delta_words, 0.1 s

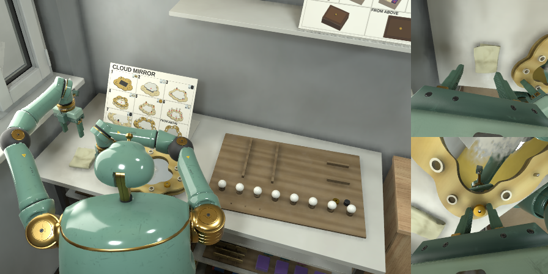R -351 1113 1089, 1 100 0, 66 0 -76, 33. L -518 1022 1227, 1 100 0, 92 0 -40, 70. Base. Camera 1163, 1 65 76, 100 -2 0

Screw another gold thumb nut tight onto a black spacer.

R right 0 ccw 26 L right 0 B500500500
